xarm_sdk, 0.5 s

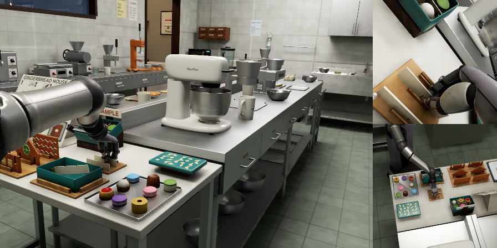R 685 -229 22, -1 0 -100, 87 -50 -1, 0, tips 13 34 104, 17 44 105, 4 45 104, -11 44 103. Base. Camera -407 -485 441, 97 -2 -25, -1 -100 4
arm.set_servo_cartesian([684.6, -228.5, 22.2, -179.7, 0.3, 60.3])
arm.set_gripper_position(0)
arm.move_thumb(12.9, 33.9, 104.2)
arm.move_index(17.0, 44.0, 104.9)
arm.move_middle(3.9, 44.7, 104.3)
arm.move_ring(-10.8, 43.9, 102.8)
base.move(0.0, 0.0, 0.0)

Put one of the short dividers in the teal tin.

arm.set_servo_cartesian([654.6, -216.2, 83.6, -180.2, 0.4, 45.1])
arm.set_gripper_position(5)
arm.move_thumb(14.7, 47.9, 98.6)
arm.move_index(16.5, 36.9, 102.2)
arm.move_middle(4.0, 42.3, 103.2)
arm.move_ring(-10.0, 39.9, 100.9)
base.move(-0.1, -0.1, 0.0)
